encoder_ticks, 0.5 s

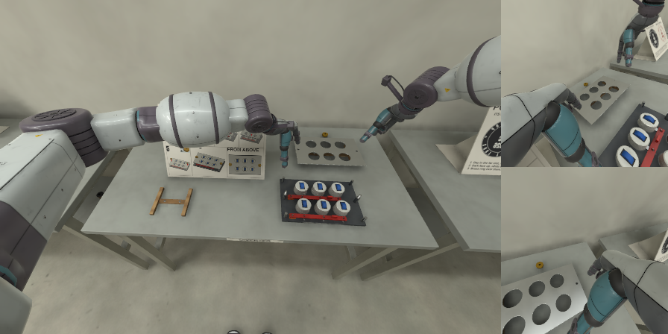R joints -40 134 19 93 -86 35 -89, 742 -446 170, -5 36 -93, 65 -70 -30, 85, tips 21 -14 152, 22 129 153, 8 54 93. L joints 87 30 -88 103 56 -49 62, 662 -130 146, -17 -31 -93, -90 44 1, 83, tips 22 12 152, 22 -128 153, 9 -54 93. Torso joints 539. Base. Head 3 50. Camera 144 4 662, 64 3 -77, 4 -100 0
1598,3572,2259,3110,1074,2450,1040,85,21,-14,152,22,129,153,8,54,93,3041,2389,1044,3221,2687,1485,2748,83,22,12,152,22,-128,153,9,-54,93,539,0,0,2048,2077,2617

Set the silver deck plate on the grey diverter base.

1502,3594,2268,3070,1035,2391,1161,85,21,-14,152,21,129,153,8,54,93,3009,2267,1072,3035,2512,1397,2990,85,22,14,152,22,-130,152,9,-54,93,538,0,0,2048,2077,2617
